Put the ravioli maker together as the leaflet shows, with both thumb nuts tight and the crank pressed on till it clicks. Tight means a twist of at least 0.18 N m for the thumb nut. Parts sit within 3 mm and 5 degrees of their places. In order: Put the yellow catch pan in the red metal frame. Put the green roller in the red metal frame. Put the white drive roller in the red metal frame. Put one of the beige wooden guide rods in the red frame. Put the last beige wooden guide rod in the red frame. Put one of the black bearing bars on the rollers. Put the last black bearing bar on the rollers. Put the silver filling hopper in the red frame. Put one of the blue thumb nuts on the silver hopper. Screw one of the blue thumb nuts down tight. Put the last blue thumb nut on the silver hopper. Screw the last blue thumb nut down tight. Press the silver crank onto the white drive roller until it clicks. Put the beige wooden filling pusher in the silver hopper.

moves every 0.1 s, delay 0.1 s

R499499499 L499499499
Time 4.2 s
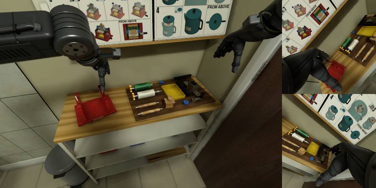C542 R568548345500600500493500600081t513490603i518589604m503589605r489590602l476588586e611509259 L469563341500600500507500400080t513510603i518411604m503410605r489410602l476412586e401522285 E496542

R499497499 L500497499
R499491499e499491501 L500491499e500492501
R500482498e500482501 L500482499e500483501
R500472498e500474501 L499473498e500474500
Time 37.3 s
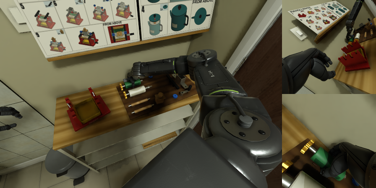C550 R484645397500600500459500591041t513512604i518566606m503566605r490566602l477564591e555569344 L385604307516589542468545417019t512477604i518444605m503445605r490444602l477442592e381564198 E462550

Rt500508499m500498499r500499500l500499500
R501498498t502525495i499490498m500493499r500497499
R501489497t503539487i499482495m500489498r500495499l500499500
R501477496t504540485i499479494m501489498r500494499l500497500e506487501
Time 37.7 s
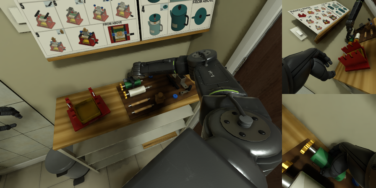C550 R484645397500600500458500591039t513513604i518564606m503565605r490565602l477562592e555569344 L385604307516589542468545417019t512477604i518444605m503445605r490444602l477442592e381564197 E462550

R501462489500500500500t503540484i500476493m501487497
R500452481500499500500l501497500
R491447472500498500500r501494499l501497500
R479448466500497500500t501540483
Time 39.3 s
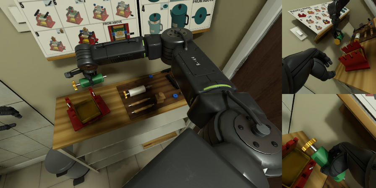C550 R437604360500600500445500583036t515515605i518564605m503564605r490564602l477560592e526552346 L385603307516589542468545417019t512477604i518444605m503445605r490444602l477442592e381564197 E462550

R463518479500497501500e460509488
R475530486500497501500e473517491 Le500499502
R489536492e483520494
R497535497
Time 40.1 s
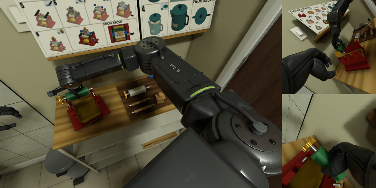C550 R421618351500600500440501580036t514515604i518564605m503564605r490564602l477560592e509558341 L385603307516589542468545417019t512477604i518444605m503445605r490444602l477442592e381564197 E462550

hold
hold
hold
Rt499540483m501487496
hold
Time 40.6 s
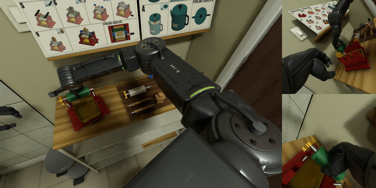C550 R421618351500600500440500580036t514515604i518564605m503564605r490564602l477560592e510558341 L385603307516589542468545417019t512477604i518444605m503445605r490444602l477442592e381564197 E462550

R503498500
hold
hold
hold
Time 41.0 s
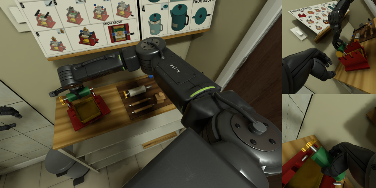C550 R421618351500600500440500580036t513515604i518564605m503564605r490564602l477561592e510558341 L385603307516589542468545417019t512477604i518444605m503445605r490444602l477442592e381564197 E462550

hold
R501503499502499498500
R500508498504498496500
R500513498
R501515499502499498500
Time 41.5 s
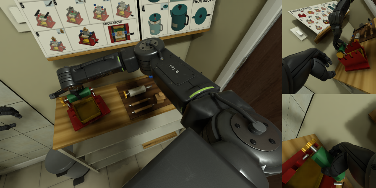C550 R421620351503600502439500580036t513515604i518564605m503564605r490564602l477561592e509558341 L385603307516589542468545417019t512477604i518444605m503445605r490444602l477442592e381564197 E462550

R502516499
R502517500
R502517500
R502517499
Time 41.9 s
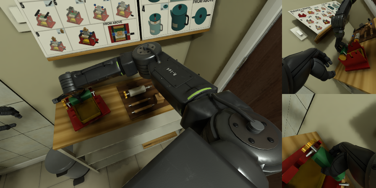C550 R421626351504600503439500579036t513515604i518564605m503564605r490564602l477561592e507561340 L385603307516589542468545417019t512477604i518444605m503445605r490444602l477442592e381564197 E462550

R502515499
R501513499e495505497
R501509499
R501505499
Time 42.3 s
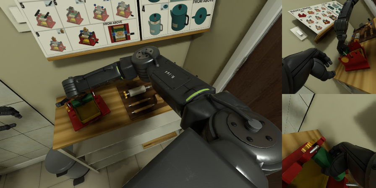C550 R421632351504600503439500579036t512515604i518563605m503564605r490564602l477561592e507565339 L385603307516589542468545417019t512477604i518444605m503445605r490444602l477442592e381564197 E462550

hold
R502500500t502540484i499478494l501498500
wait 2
Rt500522495i500489498m500493498r500497500l500499500
Rt499500500i501500500m500499500r500499500l500499500
R502500499t500499500i500501500m500501500r500501500l500501500
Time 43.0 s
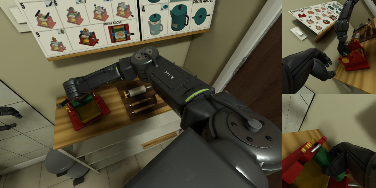C550 R421633351504600503439500579037t512514604i518563605m503564605r490564602l477561592e506565339 L385604307516589543468546417019t512477604i518444605m503445605r490444602l477442592e381564198 E462550

Rt500499500i500502500m500502500r500502500l500502500
Rt500499500i500502500m500502500r500503500l500503500
Rt500498500i500502500m500503500r500503500l500503500
Rt500492499i500508500m500508500r500508500l500509500
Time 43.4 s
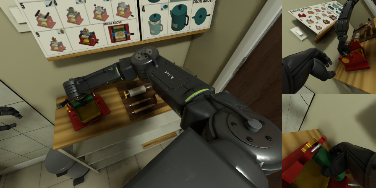C550 R421633351504600503439500579042t512512605i518566605m503566605r490566602l477563592e506565339 L385604307516589542468545417019t512477604i518444605m503445605r490444602l477442592e381564198 E462550

Rt500491500i500511500m500511500r500511500l500512499
R501499500t500493500i500508500m500507500r500507500
Rt501498500i500502500m500502500r500502500
Rm500499500r500499500
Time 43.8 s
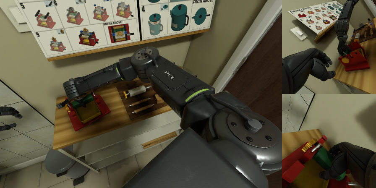C550 R421633351504600503439500579060t512503604i518576606m503576605r490577602l477575591e506565339 L385604307516589543468546417019t512477604i518444605m503445605r490444602l477442592e381564198 E462550

Rt500501500
R501492499r500499500
R501478499
R504468501
R511466503500501500500
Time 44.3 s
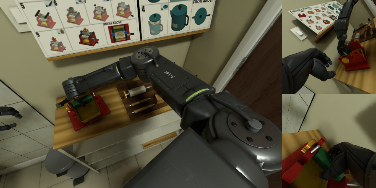C550 R421631351504600503439500579059t512504604i518575606m503575605r490575602l477576591e507564339 L385604307516589543468545417019t512477604i518444605m503445605r490444602l477442592e381564198 E462550

R525472509500502500500
R541480517499504500500e539486515
R556488524499505501500e550488516
R565494527499506501500
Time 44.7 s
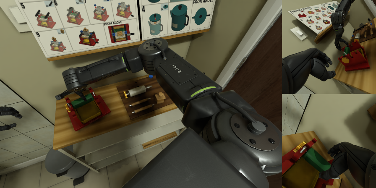C550 R428620354504600503441500580059t512504604i518575606m503575605r490575602l477576591e514558343 L385603307516589543468546417019t512477604i518444605m503445605r490444602l477442592e381564198 E462550

R569498527499506501500
R570503526499506501500
R569506526499506501500e562501501
R568508526499506500500e561500497
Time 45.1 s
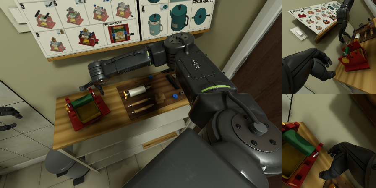C550 R452620364502600502447499585058t512504604i518575606m503575605r490575602l477576591e541557347 L385604307516589543468546417019t512477604i518444605m503445605r490444602l477442592e381564198 E462550

R568510526499506500500e559500493
R569511526499507501500e557502489
R566512526499507501500e553502487
R563514524499506501500e547502485
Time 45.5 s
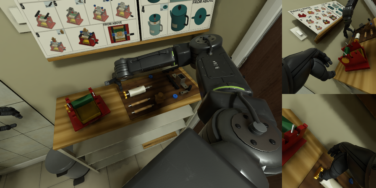C550 R472623372501600501452499588058t512504604i518575606m503575605r490575602l477576591e556557345 L385604307516589542468545417019t512477604i518444605m503445605r490444602l477442592e381564198 E462550

R551516519499504500500
R536516512499503500500
R521515506500502500500
R510510503
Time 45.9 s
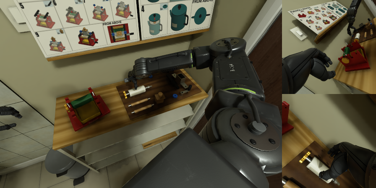C550 R490628379500600500457500591058t512504604i518575606m503575605r490575602l477576591e569558341 L384603307516589542468545417019t512477604i518444605m503445605r490444602l477442592e380564198 E462550

R504505501
hold
hold
hold
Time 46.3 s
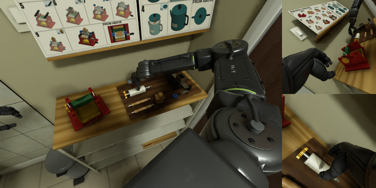C550 R492631380500600500458500591058t512504604i518575606m503575605r490575602l477576591e571559340 L384603307516589542468545417019t512477604i518444605m503445605r490444602l477442592e381564198 E462550

hold
hold
R500500499
R499500499
hold
R500499499
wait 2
R501510500
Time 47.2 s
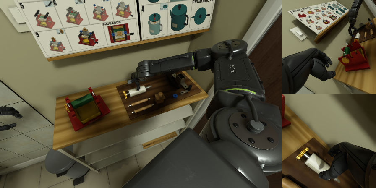C550 R492631380500600500458500591058t512504604i518575606m503575605r490575602l477576591e571559340 L384603307516589542468545417019t512477604i518444605m503445605r490444602l477442592e381564198 E462550

R501521501
R501529501
R500529500
R500525499
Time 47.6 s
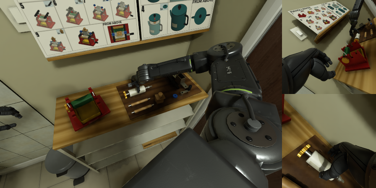C550 R492638381500600500458500591058t512504604i518575606m503575605r490575602l477576591e569561341 L384603307516589542468545417019t512477604i518444605m503445605r490444602l477442592e381564198 E462550

R500519499
R500511499
hold
R501501499
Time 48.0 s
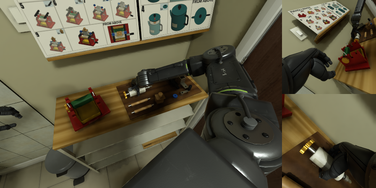C550 R492644381500600500458500591058t512504604i518575606m503575605r490575602l477576591e567564341 L384603307516589542468545417019t512477604i518444605m503445605r490444602l477442592e381564198 E462550

hold
hold
Rt500505500i500496500m500495500r500495500l500493501
hold
Rt500505500m500495500l500494500
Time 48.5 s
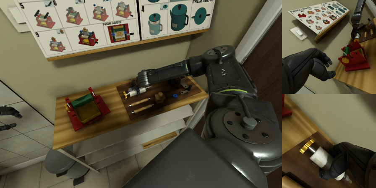C550 R492644381500600500458500591052t513507604i518572606m503571605r490572602l477571592e567564341 L384603307516589542468545417019t512477604i518444605m503445605r490444602l477442592e381564198 E462550

Rt500504500i500496500m500495500r500495500l500496500
Rt500504500i500496500m500495500r500495500l500496500
Rt500504500i500496500m500495500r500495500l500495500
Rt500504500i500495500m500495500r500495500l500495500
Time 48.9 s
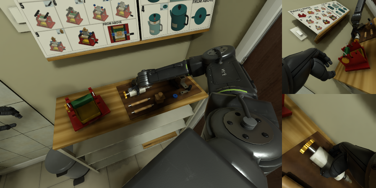C550 R492644381500600500458500591044t513511604i518568606m503567605r490567602l477566592e567564341 L384603307516589542468545417019t512477604i518444605m503445605r490444602l477442592e381564198 E462550

Rt500499500i500495500m500499500r500495500l500495500
Ri500495500r500500499l500495500
Rt500507499i500496499m500497499r500499499l500499500
R500494499t502525495i499490498m500493498r500497499l500499500
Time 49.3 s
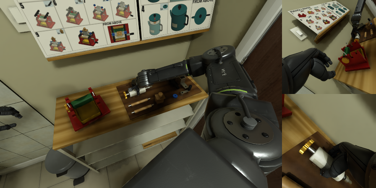C550 R492644381500600500458500591041t513510604i518564606m503565605r490565602l477560592e567564341 L385603307516589542468545417019t512477604i518444605m503445605r490444602l477442592e381564198 E462550

R499484499t503538488i499482495m500489497r500496500l500499500
R495475496502497501500t504541484i499479494m500488496r500495499l500497500e504489500
R489472492504492503500t503540484i500477493m501486496r500494499
R481471486506486505500i500476493l501497500
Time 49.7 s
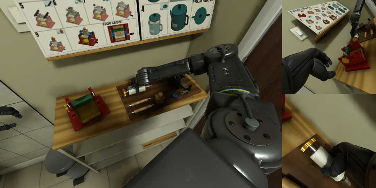C550 R490638380499600502455498590037t514514604i517564605m503564605r489563602l476560592e568561341 L385603307516589542468545417019t512477604i518444605m503445605r490444602l477442592e381564197 E462550

R474470481508483506500l501497500
R468469478510482508500
R464469475510482509500
R461469473511482510500
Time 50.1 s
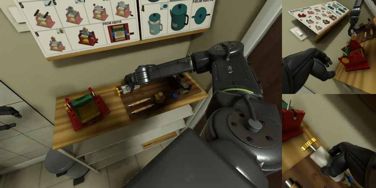C550 R480628373489599511439485578037t515514604i518564605m504564605r489563602l477558592e569560341 L384603307516589542468545417019t512477604i518444605m503445605r490444602l477442592e381564198 E462550

R459468471511483512500e490499504
R456467470512486513500t500540484r501495499
R454467470512489514500
R452468468513493515500
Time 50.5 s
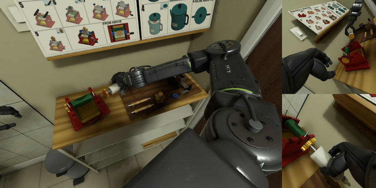C550 R467618365475595520430468564037t515514604i518564605m504563605r489563602l477558592e567560342 L384603307516589542468545417019t512477604i518444605m503445605r490444602l477442592e381564198 E462550

R450471465513497516500
R449474463514501516500e454519509
R448479463514506515500
R448486465514510514500
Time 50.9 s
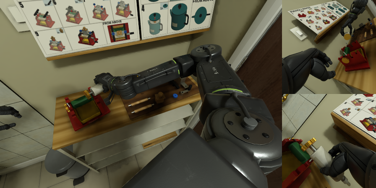C550 R447608353458583536438444555037t514514605i518564605m504563605r490563602l477558592e551566345 L384603307516589542468545417019t512477604i518444605m503445605r490444602l477442592e381564198 E462550

R451493466514513513500
R456504469512514511500t499540484e439564478
R464515475511514509500e456586460
R477527483507512506500e475585453
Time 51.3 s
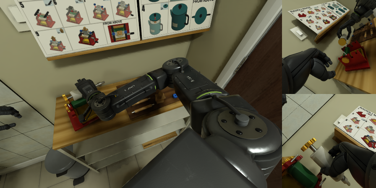C550 R431607343454571554455429554037t513514604i518563605m504563605r490563602l477559592e531585340 L385603307516589542468545417019t512477604i518444605m503445605r490444602l477442592e381564198 E462550

R491533491505508503500e491564459
R499529496e500540471
R501520499i499478494e503523482
R501510500e502512490
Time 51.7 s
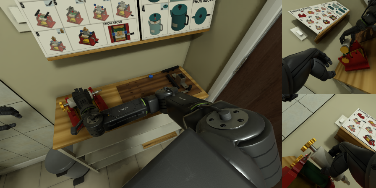C550 R428616341456567560460426554037t513514604i518563605m504563605r490563602l477559592e528601330 L385603307516589543468545417019t512477604i518444605m503445605r490444602l477442592e381564198 E462550

hold
R502501500
hold
hold
hold
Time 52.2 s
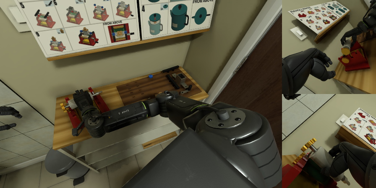C550 R428618341456567560460426554037t513514604i517563605m504563605r490563602l477559592e529604327 L385603307516589542468545417019t512477604i518444605m503445605r490444602l477442592e381564198 E462550

hold
hold
hold
R502499500
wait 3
R502499500502501498500
R502500500503502496500e496505495
R501501500504503495500e496507492
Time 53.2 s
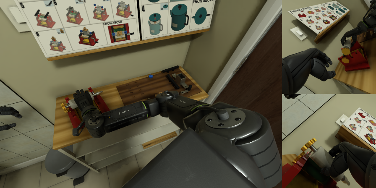C550 R428618342457567561460426553037t513514604i517563605m504563605r490563602l477559592e529604328 L385603307516589542468545417019t512477604i518444605m503445605r490444602l477442592e381564198 E462550

R501501499504502495500e496508491
hold
R502500499501501498500
hold
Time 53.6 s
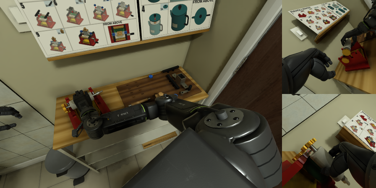C550 R428619342462567564457426551037t513514604i517563605m504563605r490563602l477559592e528607325 L385603307516589543468545417019t512477604i518444605m503445605r490444602l477442592e381564198 E462550

hold
hold
R501505499e501507494
R501512499e503513487
R501518499e504517482
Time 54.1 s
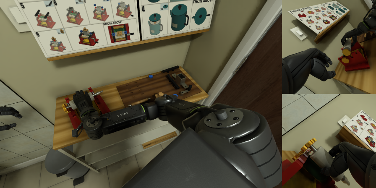C550 R428620342463567564457426552037t513514604i517563605m504563605r490563602l477559592e528607324 L385603307516589542468545417019t512477604i518444605m503445605r490444602l477442592e381564198 E462550

R502519499e504518481
R502519499e504517480
R502519500e504516481
R502517500e502511485
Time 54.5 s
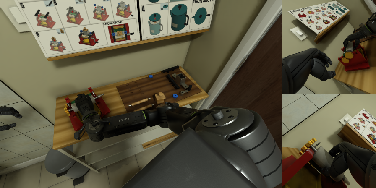C550 R428627342463567564457426552037t513514604i517563605m504563605r490563602l477559592e530614317 L385603307516589542468545417019t512477604i518444605m503445605r490444602l477442592e381564198 E462550

R502515499
R502511499
R502507500
hold
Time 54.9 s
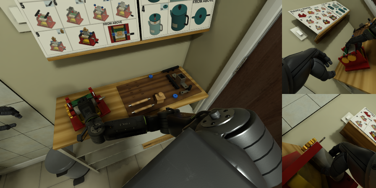C550 R428632342463567564457426552037t512514604i517563605m504563605r490563602l477559592e531616314 L385603307516589543468545417019t512477604i518444605m503445605r490444602l477442592e381564198 E462550

hold
hold
R501499500
hold
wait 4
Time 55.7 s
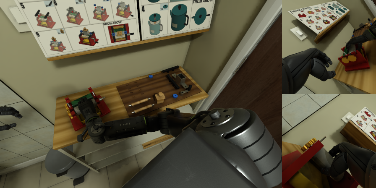C550 R428632342463567564457426552037t512514604i517563605m503563605r490563602l477559592e531616314 L385603307516589543468545417019t512477604i518444605m503445605r490444602l477442592e381564198 E462550

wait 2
Rt501539485i500479494m500488497
Rt499520496i501490498m500494499r500497500l501499500
R502501500t500499500i499500500m501500500r500501500l500501500
Ri500501500m500501500
Rt500499500i499502500m500502500r500502500l500502500
Rt500499500i500501500m500502500r500502500l500502500
Rt500497500i500502500m500503500r500503500l500504500
